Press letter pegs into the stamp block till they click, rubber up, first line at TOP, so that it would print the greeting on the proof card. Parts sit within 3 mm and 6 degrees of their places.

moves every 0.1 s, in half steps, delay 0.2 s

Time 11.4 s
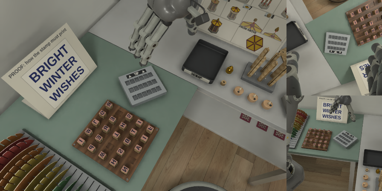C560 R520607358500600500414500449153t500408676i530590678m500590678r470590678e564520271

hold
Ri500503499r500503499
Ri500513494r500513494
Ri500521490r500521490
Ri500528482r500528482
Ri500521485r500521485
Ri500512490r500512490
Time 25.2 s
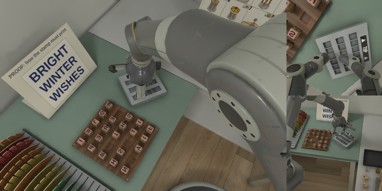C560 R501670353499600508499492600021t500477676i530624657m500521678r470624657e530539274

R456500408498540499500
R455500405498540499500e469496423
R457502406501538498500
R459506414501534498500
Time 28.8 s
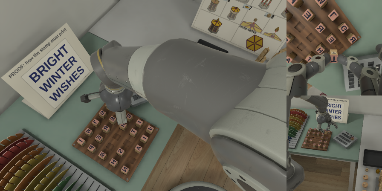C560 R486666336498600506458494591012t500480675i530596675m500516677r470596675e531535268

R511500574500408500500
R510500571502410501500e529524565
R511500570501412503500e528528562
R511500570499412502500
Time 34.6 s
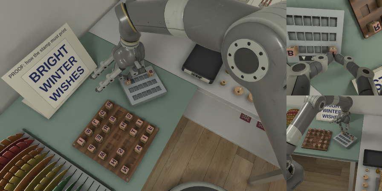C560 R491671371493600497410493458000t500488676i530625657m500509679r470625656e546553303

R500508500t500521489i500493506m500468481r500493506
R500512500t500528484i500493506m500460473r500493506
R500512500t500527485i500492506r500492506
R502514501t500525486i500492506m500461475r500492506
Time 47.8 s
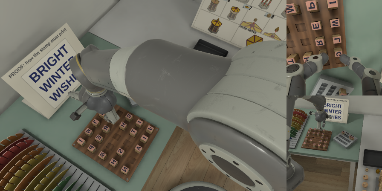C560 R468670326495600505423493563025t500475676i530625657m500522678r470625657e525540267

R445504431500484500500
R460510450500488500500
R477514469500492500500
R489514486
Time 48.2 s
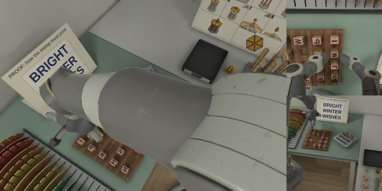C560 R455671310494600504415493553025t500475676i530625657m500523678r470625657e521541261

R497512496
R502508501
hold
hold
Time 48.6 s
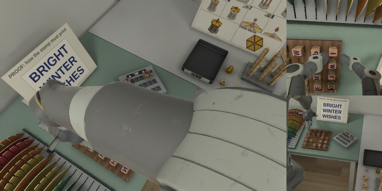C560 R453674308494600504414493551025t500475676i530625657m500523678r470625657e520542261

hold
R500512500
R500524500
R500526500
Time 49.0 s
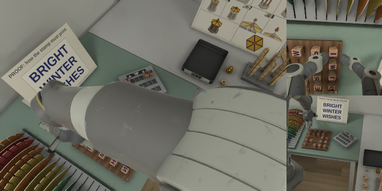C560 R453676308494600504414493551025t500475676i530625657m500523678r470625657e519543261

R500518500
R500510500
R500506500
R500504500
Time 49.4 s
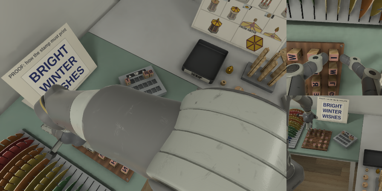C560 R453679308494600504414493551025t500475676i530625657m500523678r470625657e518545262

hold
Rt500503500m500497500
Rt500503499i500499501m500495498r500499501
Rt500511497i500495505m500483494r500495505
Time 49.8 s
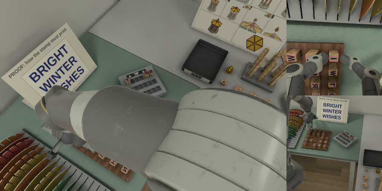C560 R453680308494600504414493551024t500475676i530625657m500522678r470625657e518545262

Rt500502500i500499500m500496499r500500501
Rt500508497i500497503m500488496r500496504
Rt500514495i500494505m500479492r500495504
R500498500t500516494i500492506m500477490r500491507
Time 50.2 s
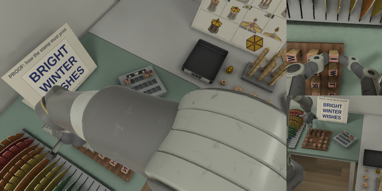C560 R453680308494600504414493551018t500477675i530622659m500518677r470623659e518545262

R500490500i500492507m500478491r500491507
R500478500t500513495i500493505m500480492r500494504
R502458501t500512496i500497502m500482493r500497502
R504444502t500511496i500497502m500483493
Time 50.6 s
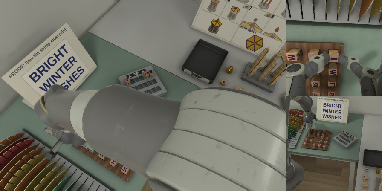C560 R453677308494600504414493551016t500478675i530612668m500517677r470610669e519544262

R510450511498504499500i500496503m500484494
R518464527498506499500t500510496i500496503m500485494
R536480551500512500500t500510497i500497502r500502498
R553490570500516500500i500500499
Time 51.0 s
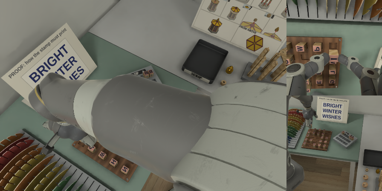C560 R455667311494600503415493553017t500478675i530608671m500518677r470606672e523539261

R563498581500520500500i500501499m500486495e515500529
R561500585500520500500t500510497
R562500583500520500500t500509497m500487495
R564500584500520500500t500508497
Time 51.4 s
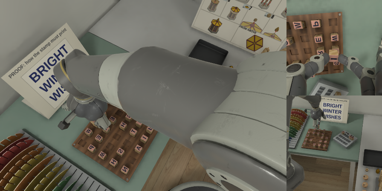C560 R468666328495600504424493564017t500478675i530603673m500518677r470602674e527538267

R566500585500520500500m500488496
R564500584500520500500t500507497m500489496
R562500583500520500500
R561500585501520498500t500507498
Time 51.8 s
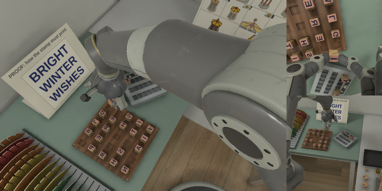C560 R482666346495600505435493575017t500478675i530603673m500518677r470602674e531540276

R564502584501522498500
R564500584502520501500t500508497m500488495
R563500581502520501500
R556502576502518501500
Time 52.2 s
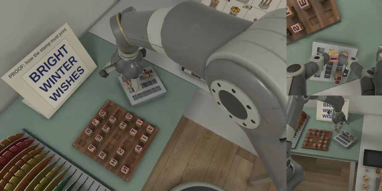C560 R496666365497600506447494585017t500478675i530603673m500518677r470602674e535544286

R542506556500514500500
R526508535500508500500t500509497m500487495
R511508514m500486495
R503506504
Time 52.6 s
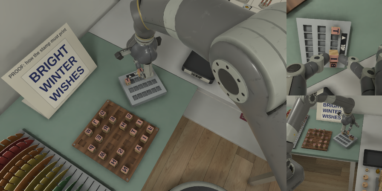C560 R506667378497600506457494590017t500478675i530603673m500518677r470602674e538549293

R500504500
hold
hold
hold
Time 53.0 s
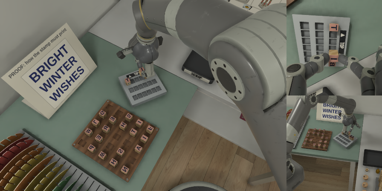C560 R506668378497600506457493590017t500478675i530603673m500518677r470602674e538549294

R499508497
R499516497
R501522498
R502524501e489514504
R500520500
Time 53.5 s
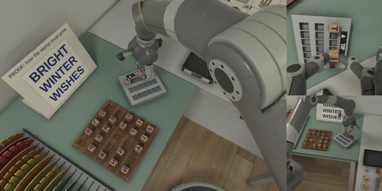C560 R506671378497600506457493590017t500478675i530603673m500518677r470602674e537551295

R498514499
R500510500
R502508501
R500508500
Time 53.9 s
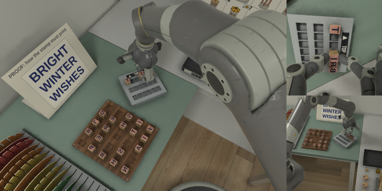C560 R506675378497600506457493590017t500478675i530603673m500518677r470602674e536553295

R500508500
R500506500
hold
hold
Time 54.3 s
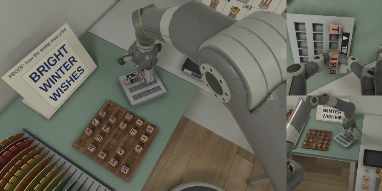C560 R506676378497600506457493590017t500478675i530603673m500518677r470602674e536553296

R500502500t500505499i500503499m500493498r500503498
R500500500t500499500i500501500m500499500r500501500
Rt500498500m500501500
Rt500497500m500503500
Rt500497500m500503500
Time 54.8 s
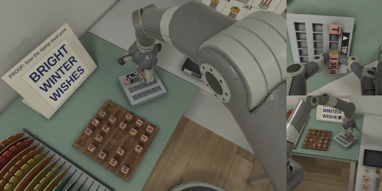C560 R506676378497600506457493590019t500477675i530605672m500519678r470601675e536553296

Ri500502499m500503500
Rt500499500i500509494m500503500r500508495
Rt500499500i500508495m500503500r500513492
Ri500512492r500511493
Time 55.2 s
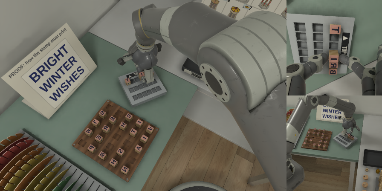C560 R506676378497600506457493590025t500474675i530603673m500522678r470602674e536553296

Rr500513490
R500494500i500507495r500510492
R500488500t500499500i500508493r500510492
R500476500i500508493
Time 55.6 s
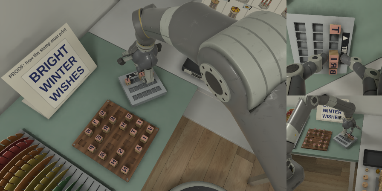C560 R506676378497600506457493590028t500474676i530615665m500524678r470617664e536553295

R500470500i500505496r500503497
R500480500i500503497r500503497
Ri500505496
R501500503i500504496r500504496
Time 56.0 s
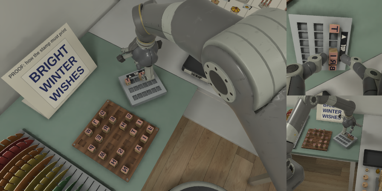C560 R506671378497600506457493590029t500473676i530620661m500524678r470622660e536551294

hold
Rt500503500m500497500r500503497
Rt500504500m500496500
Rt500504500m500496500
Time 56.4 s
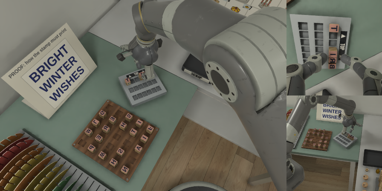C560 R506671378497600506457493590029t500473676i530624657m500524678r470622660e537551294

Rt500504500m500496500
Rt500504500m500496500
Rt500504500m500496500
Rt500504500m500496500
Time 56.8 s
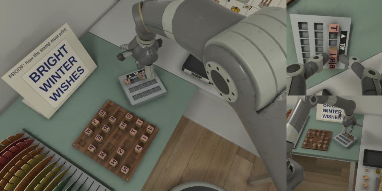C560 R506671378497600506457493590019t500478675i530625657m500519678r470621660e537551294

Rt500504500m500496500
Rt500504500m500496500
Rt500504500m500496500
Rt500504500m500496500
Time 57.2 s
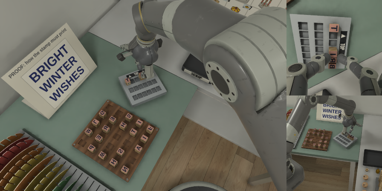C560 R506671378497600506457493590011t500481675i530625657m500515678r470621660e537551294

Rt500504500m500496500
Rt500504500m500496500
Rt500504500m500496500
Rt500504500m500496500
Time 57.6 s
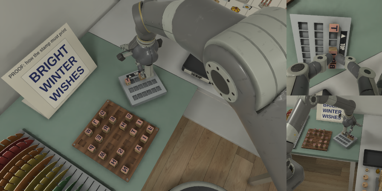C560 R506671378497600506457493590002t500486675i530625657m500511678r470621660e537551294

R500504500t500502500m500499500
R500508500t500506497i500498502m500489495r500502498
R500512500t500516493i500494505m500475487r500499500
R500512500t500523487i500493506m500464478r500496503
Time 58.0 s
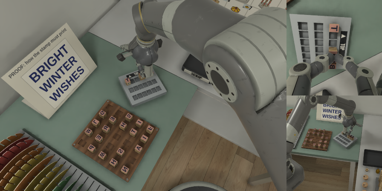C560 R506672378497600506457493590000t500488676i530624657m500509678r470621661e536551295

R501516498t500519491i500492506m500471484r500495504
R500520500t500515493i500492506m500476488
Rt500511495i500492506m500482491
Rt500507497i500493505m500487494r500503498
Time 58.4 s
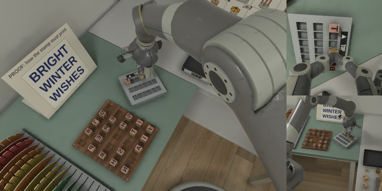C560 R506674378497600506457493590000t500490675i530616664m500507677r470612667e536552295

Rt500503499i500497502m500493497r500504497
Ri500502499m500494498r500506495
R498508499i500504497
R498496499t500500499i500506496m500499499r500505496
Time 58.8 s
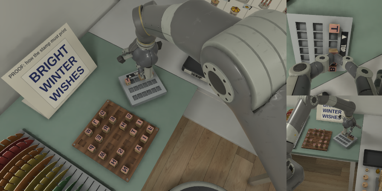C560 R506674378497600506457493590000t500489675i530611668m500507677r470615665e536552295

R499484497500502500500t500492500i500509493m500509500r500506495
R494480490500514500500t500487500i500511491m500515500r500506494
R485484481500530500500r500504496
R470492466500556500500t500491501m500510501r500505496
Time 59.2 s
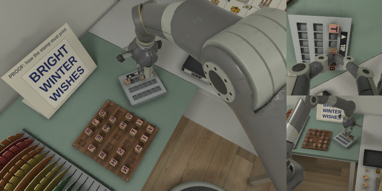C560 R505671377497600506461493592007t500484675i530620661m500513677r470621660e536551294

R458496453500580500500r500505496
R453498446500592500500r500505496
R452500443500596500500r500501499
R452500443499596497500
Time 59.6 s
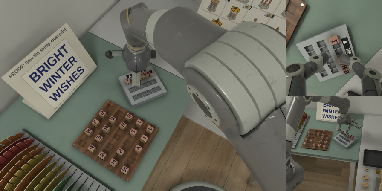C560 R497670368500600507516493599024t500475676i530625657m500523678r470625657e526551283

R450500443499596497500
R448500442500598500500e445530440
R450500443500600500500
R448500442500600500500
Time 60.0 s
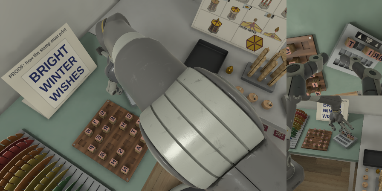C560 R486670355505600504579493561025t500475676i530625657m500523678r470625657e514555270

R448502442500600500500
R451502441498600499500
R454504444498596499500
R463510458500576500500
